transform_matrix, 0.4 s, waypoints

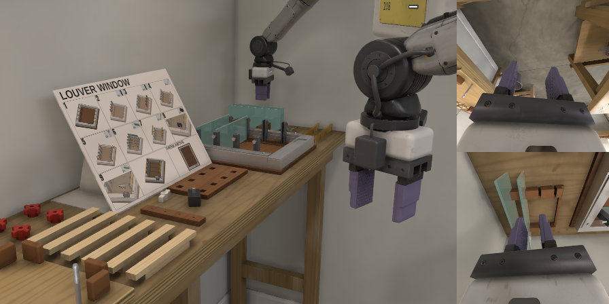R 222 -789 127, 0 0 -100, 45 89 0, 24. L 266 400 200, 0 1 -100, -57 82 1, 52. Base. Camera 527 1003 453, -10 -95 -28, -99 10 0
right matrix: -0.893 0.449 0.001 0.222 0.449 0.893 0.001 -0.789 -0.001 0.001 -1.000 0.127; gripper: 0.024
left matrix: -0.818 -0.575 0.002 0.266 -0.575 0.818 0.008 0.400 -0.007 0.006 -1.000 0.200; gripper: 0.052
base: 0.000 0.000 0.000

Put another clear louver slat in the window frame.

right matrix: -0.832 0.554 -0.007 0.211 0.554 0.832 0.002 -0.806 0.007 -0.003 -1.000 0.092
left matrix: -0.818 -0.575 0.002 0.266 -0.575 0.818 0.009 0.400 -0.007 0.006 -1.000 0.200
